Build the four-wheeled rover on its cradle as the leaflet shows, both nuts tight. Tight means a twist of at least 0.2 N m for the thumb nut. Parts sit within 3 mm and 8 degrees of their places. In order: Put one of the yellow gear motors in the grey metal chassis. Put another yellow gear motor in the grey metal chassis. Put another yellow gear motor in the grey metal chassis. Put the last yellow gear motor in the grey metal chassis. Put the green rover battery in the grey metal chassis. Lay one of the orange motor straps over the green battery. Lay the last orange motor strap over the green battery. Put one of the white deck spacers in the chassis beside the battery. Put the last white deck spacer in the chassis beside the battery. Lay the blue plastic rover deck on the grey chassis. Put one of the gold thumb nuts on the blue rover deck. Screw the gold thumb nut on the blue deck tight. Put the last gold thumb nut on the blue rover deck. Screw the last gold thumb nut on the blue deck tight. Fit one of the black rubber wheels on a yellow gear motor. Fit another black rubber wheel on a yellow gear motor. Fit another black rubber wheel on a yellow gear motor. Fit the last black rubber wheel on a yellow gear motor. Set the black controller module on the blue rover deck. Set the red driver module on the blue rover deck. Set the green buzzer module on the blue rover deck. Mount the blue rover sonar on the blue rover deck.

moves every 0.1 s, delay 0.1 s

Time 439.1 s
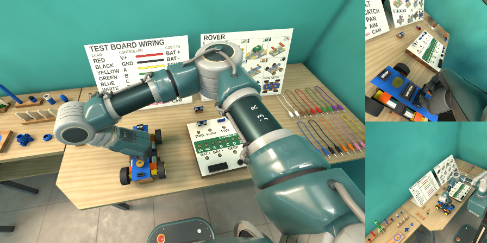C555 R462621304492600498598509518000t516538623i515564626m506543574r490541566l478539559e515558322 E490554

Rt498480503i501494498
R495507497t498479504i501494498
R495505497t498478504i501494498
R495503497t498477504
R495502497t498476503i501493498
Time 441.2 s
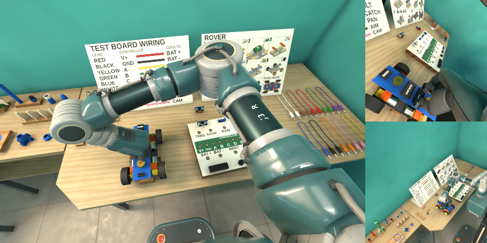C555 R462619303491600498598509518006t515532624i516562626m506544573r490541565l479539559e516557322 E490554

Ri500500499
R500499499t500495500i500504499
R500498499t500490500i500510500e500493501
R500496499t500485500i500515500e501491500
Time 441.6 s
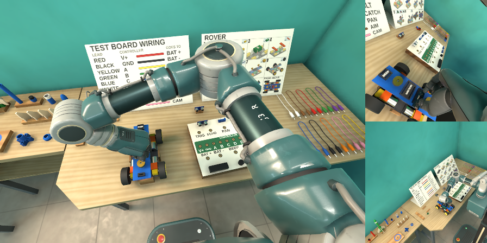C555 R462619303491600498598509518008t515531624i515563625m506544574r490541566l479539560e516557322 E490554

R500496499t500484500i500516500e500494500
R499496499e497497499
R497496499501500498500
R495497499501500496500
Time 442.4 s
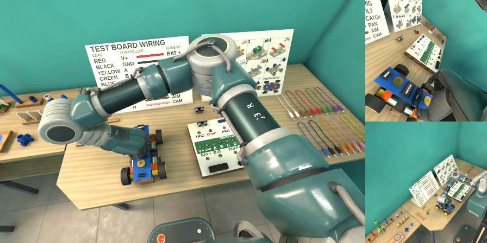C555 R460617303497600499598503518037t515511624i515583625m506544574r490541566l479539560e511554320 E490554

hold
hold
hold
hold
hold
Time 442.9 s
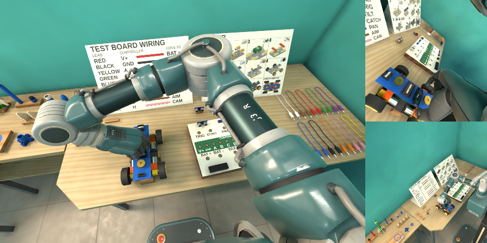C555 R459616303499600501598501518037t515511624i515583625m506544574r490541566l479539560e509553320 E490554

R500501499
R499503499
R499505499
R499505499
R499505499
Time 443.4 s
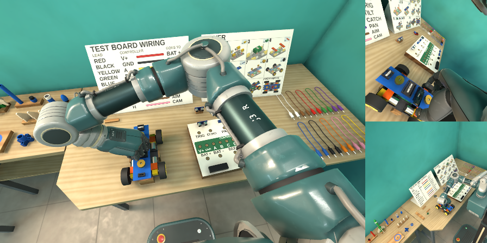C555 R459618303499600501598501518037t515511624i515583625m506544574r490541566l479539560e509554319 E490554

R498505499
R499505499
R500504499
R500504499
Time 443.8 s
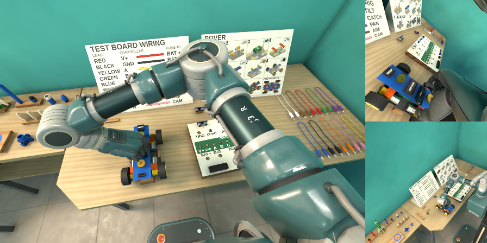C555 R458620303499600501598501518037t515511624i515583625m506544574r490541566l479539560e508555319 E490554

R500504499
R500504499
R500503499
R500502499
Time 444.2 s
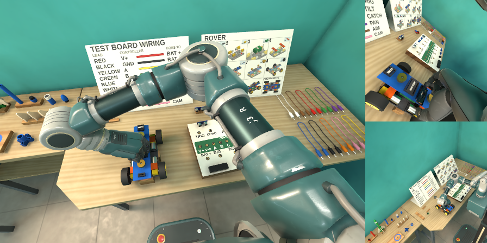C555 R458622303499600501598501518037t515511624i515583625m506544574r490541566l479539560e508556319 E490554

Re500504500
hold
hold
hold
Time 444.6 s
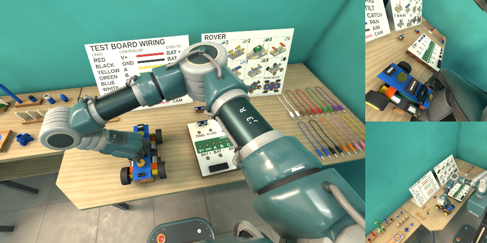C555 R458621303499600501598501518037t515511624i515583625m506544574r490541566l479539560e508557319 E490554

Rt500507500i499495500
hold
Ri500495500
Rt500504500i500495500
Rt500503500i500495500
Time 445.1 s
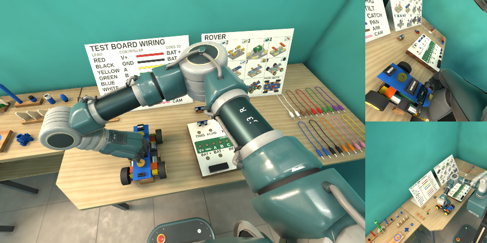C555 R458621303499600501598501518029t515517624i515578625m506544574r490541566l479539560e508557319 E490554

Rt500503500i500495500
Rt500499500i501500500
Rt501504499i501496499
Rt501509498i501491498m500500497r500500497l500500497
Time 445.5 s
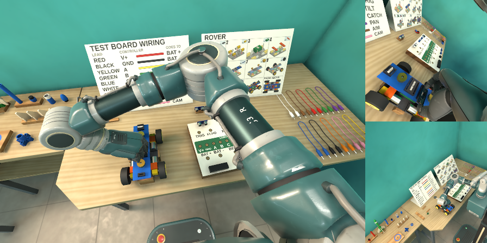C555 R458621303499600501598501518025t515519624i515575625m506544574r490541566l479539560e508557319 E490554

Rt501513498i501487498l501500497
Rm500500497r500500497
Rt501510499i501491499m500500497r500500497l501501498
R500501499t501510498i501492498m500500497l500500498
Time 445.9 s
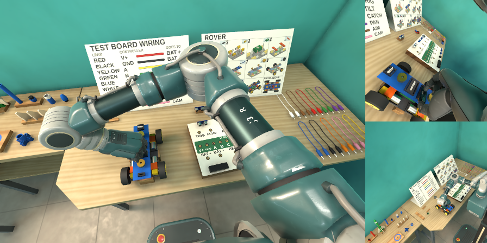C555 R458621303499600501598501518015t516525623i516566624m506544571r490540563l479539557e508557319 E490554

Rt501511498i501492499m500500497r500500497l500500498
Ri501492499m500500497r500500497l500500498
Rt500511498m500500497l500501498
Rt500512497i500492498r500500498
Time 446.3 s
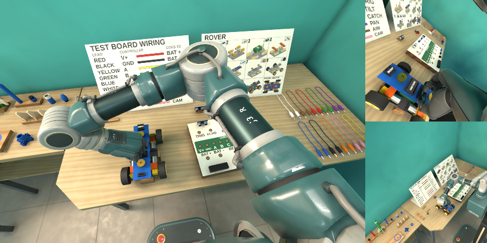C555 R458621303499600501598501518012t516526624i516564624m507544567r490540559l479540554e508557319 E490554

R501502499t500507499i500497499m500500501r500500501l500500501
R502502499t500497500i499507501m500499505r500499503l501499504
R503502499t500491500i499514501m500500504r500500506l500499503
R503502499t500490500i499515501m500500503
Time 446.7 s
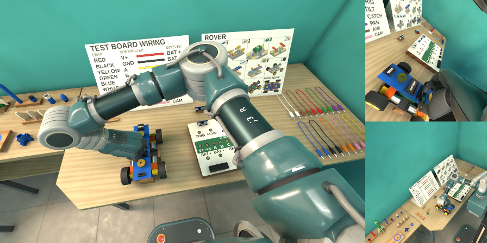C555 R459621303499600501598501518015t515524624i516565625m507543568r491540561l479540555e508557319 E490554

R503501499t500492500i500512500m500500502r500501503l500500502
R502499498t500497500i500503500m500500505r500500502
Rr500500502
R501499499i500498500l500500502
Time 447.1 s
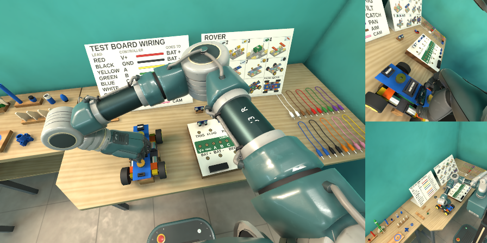C555 R459621303499600501598501518030t515516624i515579625m507543573r491540565l479539558e509557320 E490554

hold
hold
R500500499
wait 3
R500501499
R501501499
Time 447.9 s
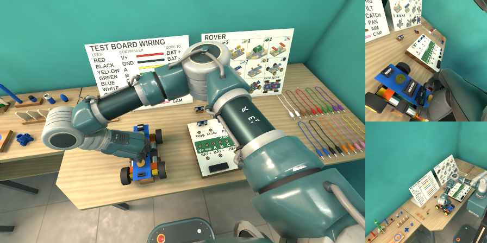C555 R460621303499600501598501518030t515516624i515578625m507544574r490540566l478539559e510557320 E490554

R502501499
R502500499
R502500500
R503500500
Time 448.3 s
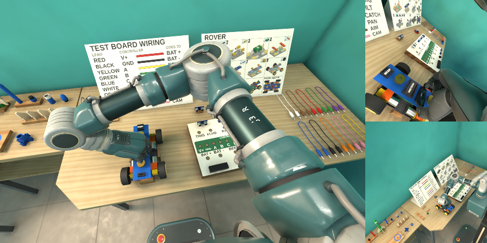C555 R461621303499600501598501518030t515516624i515578625m507544574r490540566l478539559e510557320 E490554

R503500499
R503499499
R502499500
R502500500
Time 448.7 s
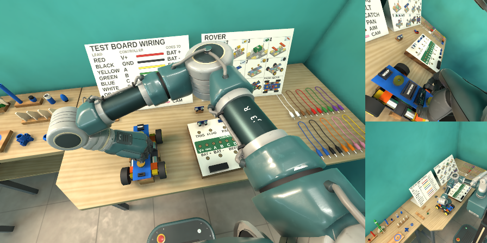C555 R462621303499600501598501518030t515516624i515578625m507544574r490540566l478539559e511557320 E490554

R503500499
hold
hold
hold
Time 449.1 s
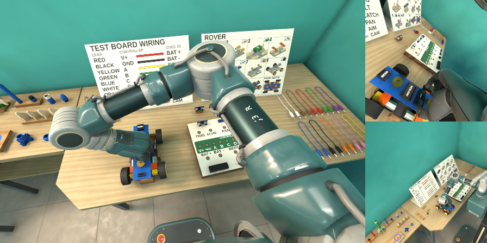C555 R463621303499600501598501518030t515515624i515578625m507544574r490540566l478539559e512557321 E490554

Rt500501500
R501500500
Rt500502500
hold
R499500498
R498499498
R498497499
